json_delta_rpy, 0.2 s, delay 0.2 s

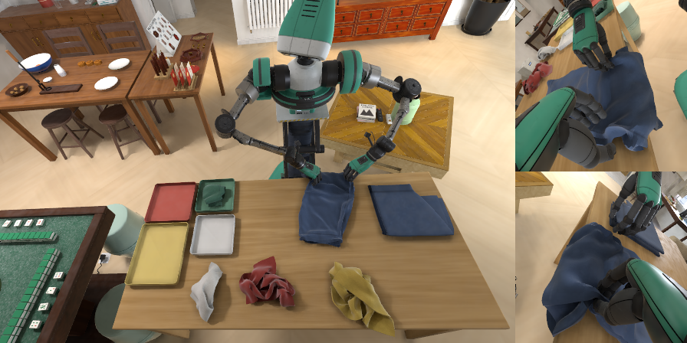R 366 26 35, 1 5 -100, 24 97 5, 3, tips 14 44 123, 20 61 125, 4 61 126, -13 53 121, -28 56 109. L 374 219 69, 2 -5 -100, -30 95 -5, 40, tips 15 -19 124, 21 -74 126, 4 -74 125, -12 -75 121, -28 -77 109. Base. Camera 1131 -152 1108, -61 -8 -79, -1 100 -9

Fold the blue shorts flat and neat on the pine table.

{"right": {"grip": 0.00}, "left": {"position": {"x": -2.4, "y": 2.9, "z": 4.0}, "rotation": {"roll": 0.0, "pitch": 0.0, "yaw": 5.3}, "grip": 0.42}}
